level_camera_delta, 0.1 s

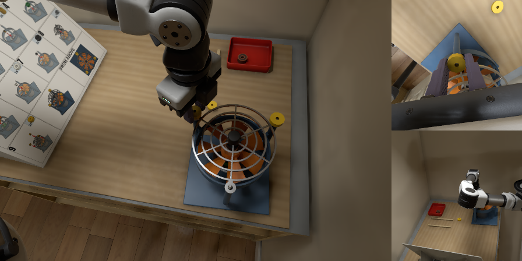R -29 416 250, 0 100 0, 63 0 78, 26. Base. Camera 605, -6 90 44, 100 6 0

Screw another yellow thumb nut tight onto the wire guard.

R500500501500559500474 B500500500
